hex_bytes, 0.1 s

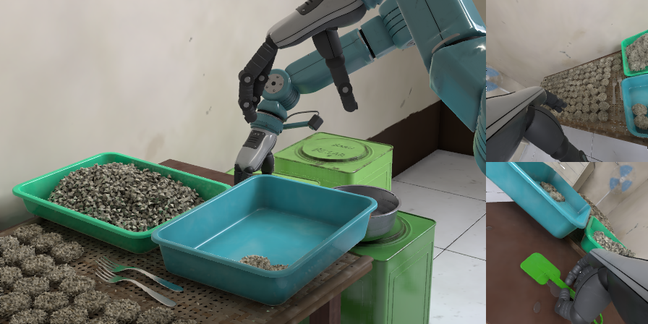R 8 610 1425, 0 100 -1, -62 -1 -79, 1, tips 17 34 106, 18 57 107, 6 44 74. L 60 265 900, 0 100 0, 99 0 13, 96, tips 15 12 123, 21 -106 124, 4 -106 125. Camera 1055, -1 35 94, 100 2 0

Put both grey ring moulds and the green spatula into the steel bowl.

8027FE7BB800800800FFB80080080080E7F3805800800800800800800800800800000800800800800800800800800800
